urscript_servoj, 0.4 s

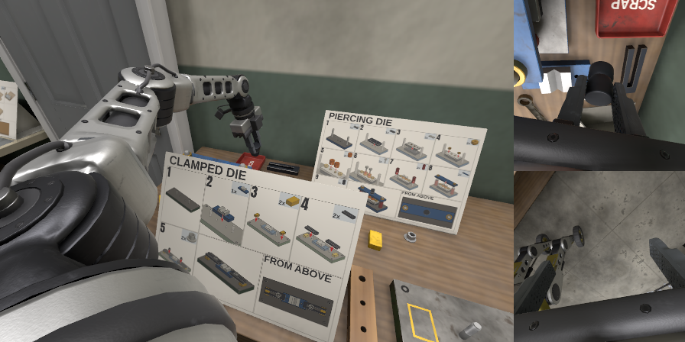R joints 101 -7 62 102 72 115 78, 305 -461 370, 0 0 -100, 0 -100 0, 110. L joints 100 66 -118 48 116 -67 87, 498 591 149, 26 -8 -96, 91 36 22, 29. Torso joints 480. Base. Head 52 36. Camera 95 69 520, 50 64 -58, 79 -62 0
servoj([1.7640, -0.1177, 1.0881, 1.7817, 1.2495, 2.0101, 1.3581]) # right
rq_move(0) # right
servoj([1.7531, 1.1601, -2.0623, 0.8407, 2.0300, -1.1639, 1.5108]) # left
rq_move(188) # left
set_torso([0.480])
set_base([0.000, 0.000, 0.0000])
set_head([0.9040, 0.6210])

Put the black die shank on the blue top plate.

servoj([1.7642, -0.1175, 1.0878, 1.7831, 1.2490, 2.0098, 1.3563]) # right
servoj([1.8516, 1.3148, -2.0567, 0.9947, 1.9531, -1.1717, 1.8223]) # left
rq_move(255) # left
set_base([0.000, 0.000, -0.0003])
set_head([0.9027, 0.6207])
